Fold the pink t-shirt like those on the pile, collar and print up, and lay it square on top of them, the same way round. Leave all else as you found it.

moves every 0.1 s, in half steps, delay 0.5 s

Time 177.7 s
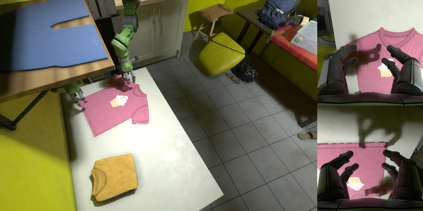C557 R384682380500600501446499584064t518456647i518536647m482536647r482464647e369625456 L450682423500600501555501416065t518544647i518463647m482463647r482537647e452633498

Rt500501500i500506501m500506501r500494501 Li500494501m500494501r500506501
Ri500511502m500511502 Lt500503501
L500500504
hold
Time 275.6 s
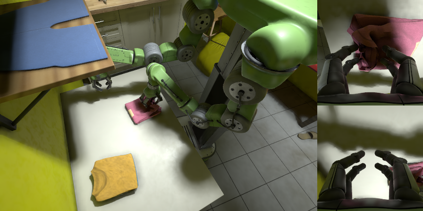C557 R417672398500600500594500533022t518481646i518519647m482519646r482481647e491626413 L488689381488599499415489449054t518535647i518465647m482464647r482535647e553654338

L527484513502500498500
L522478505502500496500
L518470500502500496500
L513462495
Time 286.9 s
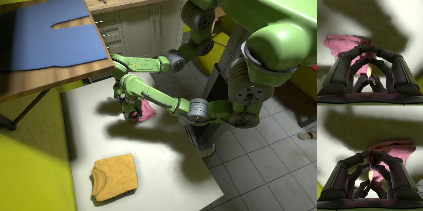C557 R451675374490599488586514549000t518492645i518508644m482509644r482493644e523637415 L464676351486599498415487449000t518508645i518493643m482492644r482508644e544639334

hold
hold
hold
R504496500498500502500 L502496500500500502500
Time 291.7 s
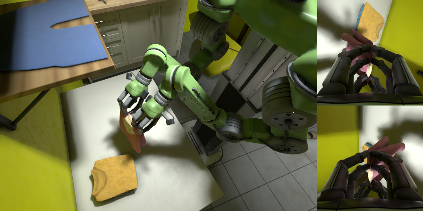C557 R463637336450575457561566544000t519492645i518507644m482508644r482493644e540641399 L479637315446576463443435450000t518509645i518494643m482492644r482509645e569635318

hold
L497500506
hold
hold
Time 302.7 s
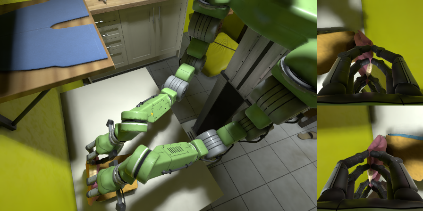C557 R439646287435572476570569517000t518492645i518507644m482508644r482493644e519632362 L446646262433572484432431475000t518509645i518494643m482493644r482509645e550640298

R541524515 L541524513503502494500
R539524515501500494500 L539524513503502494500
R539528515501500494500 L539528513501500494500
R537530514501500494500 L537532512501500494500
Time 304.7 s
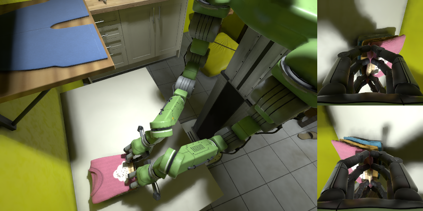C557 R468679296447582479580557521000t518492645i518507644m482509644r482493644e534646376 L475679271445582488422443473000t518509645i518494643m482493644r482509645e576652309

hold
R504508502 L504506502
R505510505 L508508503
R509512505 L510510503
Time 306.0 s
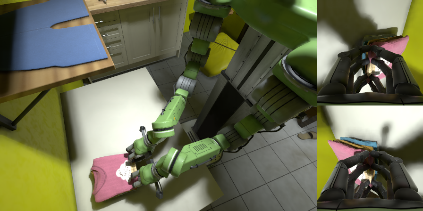C557 R470680296447582479580556521000t518492645i518508644m482508644r482492644e534647377 L477680271444582488422443473000t518509645i518494643m482493644r482509645e578651310

Rt500467503i500536503m500535503r500466503 Lt500533502i500463504m500465503r500534502
R498504502500500500500t500467501i500535503m500537502r500463502 Lt500533501i500464502m500462501r500536501
Rt500485500i500518501m500518500r500472499 Lt500516500i500482500m500481500r500527499
Rt500497500i500506500m500505500r500490499 Lt500503500i500494500m500495500r500508500
Rt500503500m500499500r500502500 Lt500497500m500501500r500498500
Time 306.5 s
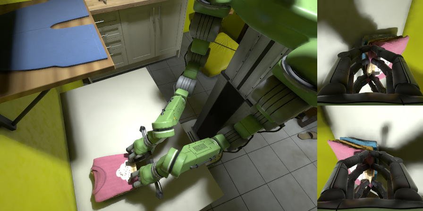C557 R470681296448583480580556521003t518489644i518508643m482509644r482490644e534647377 L477680271445582488422444473002t518511644i518494643m482492644r482510644e578651310

Rt500509499i500487498m500487499r500516500 Lt500490500i500515499m500514499r500483500
Rt500518498i500472495m500473496r500530497 Lt500480497i500531493m500530494r500469495
R502496502t500523496i500466492m500467492r500534493 L500496502t500475495i500537490m500536491r500464492
R504490502t500517497i500479495m500479495r500522495 L502490502t500482496i500523494m500523494r500477494
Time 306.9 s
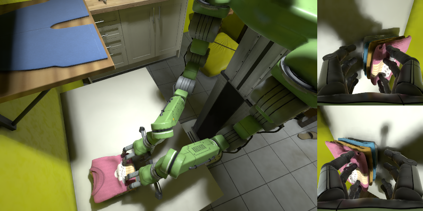C557 R469682297448583480580556521074t518454646i518543647m482545646r482451646e534647377 L476681271445583488421444473074t518547646i518457647m482455647r482549646e578652310

R508482503t500510499i500491499m500491499r500509499 L506482503t500491499i500508500m500508499r500491499
R510476503t500503501i500500503m500500503r500500502 L508474503t500497502i500498504m500498504r500501503
R511468505t500501502i500503504m500503504r500497503 L509466505t500500502i500496504m500496503r500503503
R513460508500500502500 L511460505500500502500t500501502i500496503m500497503r500503503
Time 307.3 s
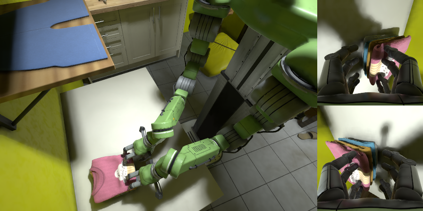C557 R469682297448583480580556521040t518469645i518525644m482526645r482472645e534647377 L477681271445583488421444473037t518530645i518478643m482476644r482526644e578651310

R513454510500500504500t500490502i500516503m500515503r500487503 L514458504t500507503i500486504m500488504r500511504
R513450510500500504500t500484502i500520503m500519502r500482503 L514454502498500504500t500512502i500482503m500483503r500515503
R513450512500500504500t500481501i500523501m500522501r500479501 L516452502498500504500t500516501i500479502m500480502r500518502
R513452512500500504500t500484500i500518500m500518500r500483500e502496500 L518450500500500504500t500517500i500480500m500481500r500519500e508484503
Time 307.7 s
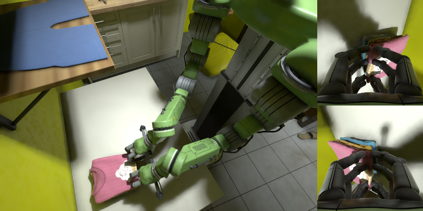C557 R471678297448583480580556521014t518482644i518512643m482513643r482486643e535646377 L477677271445583488422444473011t518517644i518490642m482488643r482513643e578650310

R513450510497500506500i500512500r500489500 L518450498499500506500t500513500i500485500m500485500r500515500
R511450509497502506500m500506500 L518452498499500506500
R509448509499502506500 L516452498497500506500
R509448511499500506500 L512448497497500506500
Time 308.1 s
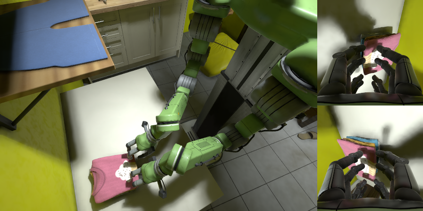C557 R473668298446582479579558521043t518470647i518528647m482528646r482471647e536644378 L480668272443581487423442474036t518527647i518475646m482475647r482525647e579649310

R509450511499500506500 L512450497497500506500i500499500
R511454511499500506500 L512452499497500506500
R509460509499500506500 L512458501499498506500e494500497
R507464507497500506500 L508462499499498506500e491502495
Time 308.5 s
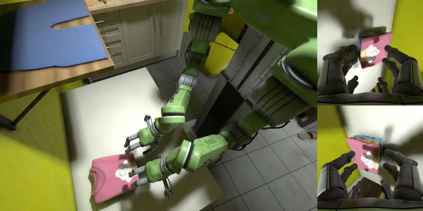C557 R475658300443579478577561519069t518457646i518543647m482542646r482458647e537643378 L483658271440579487425439474068t518542647i518458647m482458647r482542647e581646311

R505472505498502504500 L506470499e493500495
R505476505 L506478501
R504486502500500502500 L506488503500500502500
L504494502
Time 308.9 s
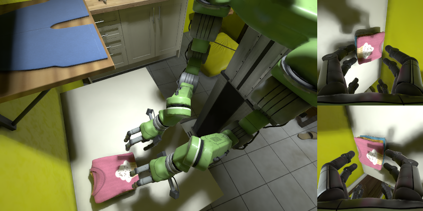C557 R477648302439576477574565519070t518457646i518543647m482543647r482458647e538640378 L486648270437576485428435475069t518543647i518457647m482457647r482542647e580645310

R502498502
Re501484506
Re501484506
hold
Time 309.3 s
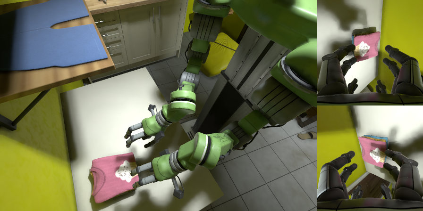C557 R478642303437575477573566518070t518457646i518543647m482543647r482457647e538639378 L487643270435575485430434475069t518543647i518457647m482457647r482542647e579645310

hold
hold
hold
hold
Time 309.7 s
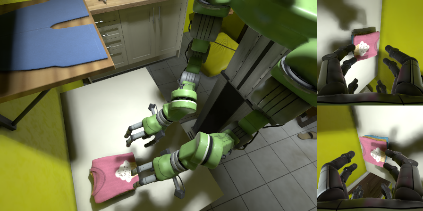C557 R478642303437574477572567518070t518457646i518543647m482543647r482457647e538638378 L487642270435574485430433475069t518543647i518457647m482457647r482542647e579645310

Le495508495
Re502496502 Le489514493
Re502492504 Le485518492
hold
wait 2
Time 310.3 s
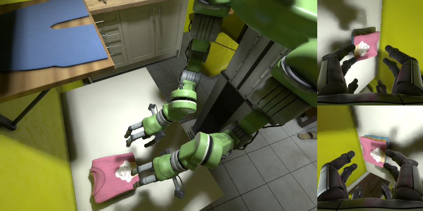C557 R478642303437574477572567518070t518457646i518543647m482543647r482457647e538638378 L487642270435574485430433475069t518543647i518457647m482457647r482542647e579645310

hold
B499500500
B491500500
B476500500
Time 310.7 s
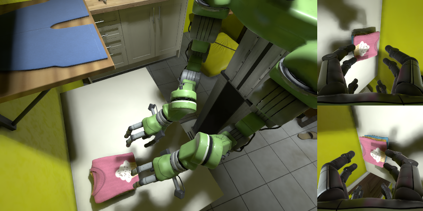C557 R478642303437574477572567518070t518457646i518543647m482543647r482457647e538637379 L487642270435574485430433475069t518543647i518457647m482457647r482542647e577647309

B460500500
B449500500
B446500500
B451500500
B462500500
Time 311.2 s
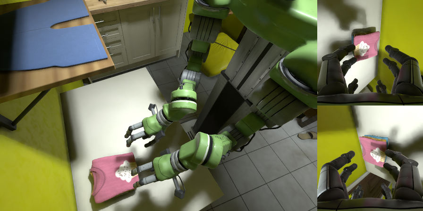C557 R479643303437575477572566518070t518457646i518543647m482543647r482457647e542637380 L488643270435575485430434474069t518543647i518457647m482457647r482542647e581647310

B479500500
hold
hold
hold
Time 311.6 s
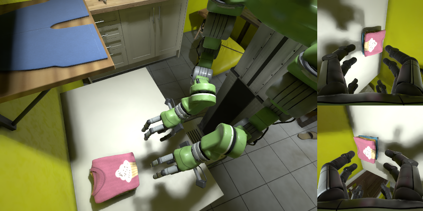C557 R500641312437574476572567518070t518457646i518543647m482543647r482457647e562637388 L510641279434574484430433475069t518543647i518457647m482457647r482542647e601647318

hold
hold
hold
hold
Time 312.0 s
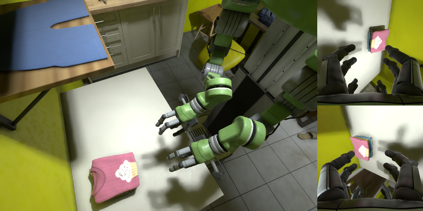C557 R507642314437574477572567518070t518457646i518543647m482543647r482457647e566637390 L516642281435574485430433475069t518543647i518457647m482457647r482542647e605647320

hold
hold
hold
hold
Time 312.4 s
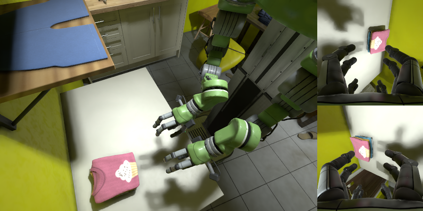C557 R506642314437574477572567518070t518457646i518543647m482543647r482457647e567637390 L515642281435574485430433475069t518543647i518457647m482457647r482542647e606647320

hold
hold
hold
hold
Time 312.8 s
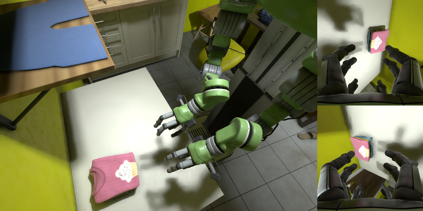C557 R506642314437574477572567518070t518457646i518543647m482543647r482457647e566637390 L515642281435574485430433475069t518543647i518457647m482457647r482542647e605647320

hold
hold
hold
hold
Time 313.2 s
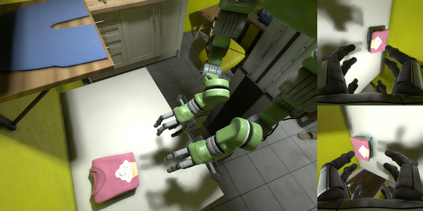C557 R506642314437574477572567518070t518457646i518543647m482543647r482457647e566637390 L515642281435574485430433475069t518543647i518457647m482457647r482542647e605647320

hold
hold
hold
hold
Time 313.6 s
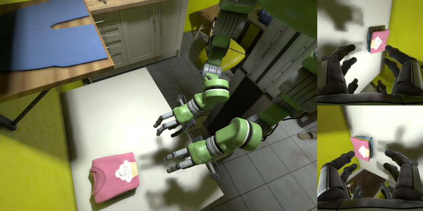C557 R506642314437574477572567518070t518457646i518543647m482543647r482457647e566637390 L515642281435574485430433475069t518543647i518457647m482457647r482542647e605647320

hold
hold
hold
hold
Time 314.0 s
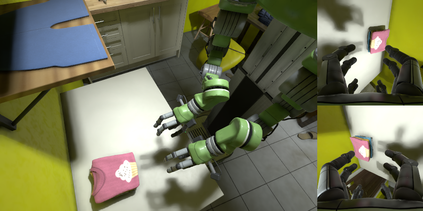C557 R506642314437574477572567518070t518457646i518543647m482543647r482457647e566637390 L515642281435574485430433475069t518543647i518457647m482457647r482542647e605647320

done
